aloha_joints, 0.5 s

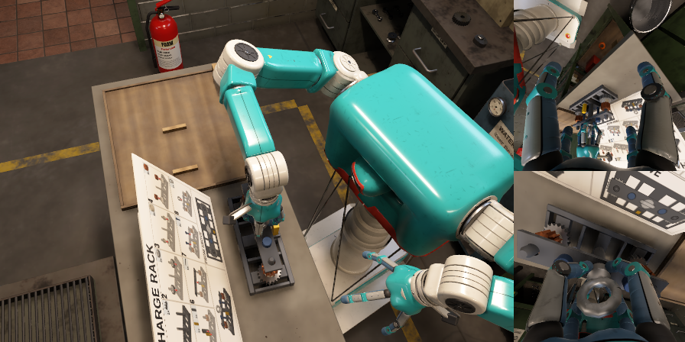R joints 116 38 -81 89 -65 90 26, 443 -42 122, 0 0 -100, -66 -75 0, 26, tips 0 -21 122, 20 0 123, 0 18 123, -19 0 123. L joints 143 94 -106 128 -51 69 129, 350 230 187, 18 -36 -92, 33 90 -28, 126, tips 0 73 123, 73 0 123, 0 -73 123, -73 0 123. Torso joints 302. Camera 699 290 1005, -31 -43 -85, -85 53 3
[2.487, 1.646, -1.843, 2.239, -0.884, 1.211, 2.254, 1.00, 0.000, 0.073, 0.123, 0.073, 0.000, 0.123, 0.000, -0.073, 0.123, -0.073, 0.000, 0.123, 2.033, 0.663, -1.410, 1.555, -1.138, 1.568, 0.458, 0.20, 0.000, -0.021, 0.122, 0.020, 0.000, 0.123, 0.000, 0.018, 0.123, -0.019, 0.000, 0.123, 0.302]

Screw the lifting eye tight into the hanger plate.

[2.485, 1.645, -1.844, 2.237, -0.884, 1.210, 2.252, 1.00, 0.000, 0.073, 0.123, 0.073, 0.000, 0.123, 0.000, -0.073, 0.123, -0.073, 0.000, 0.123, 2.096, 0.665, -1.507, 1.541, -1.078, 1.503, 1.225, 0.09, 0.000, -0.007, 0.116, -0.003, -0.001, 0.111, 0.000, -0.003, 0.111, 0.005, -0.001, 0.110, 0.302]
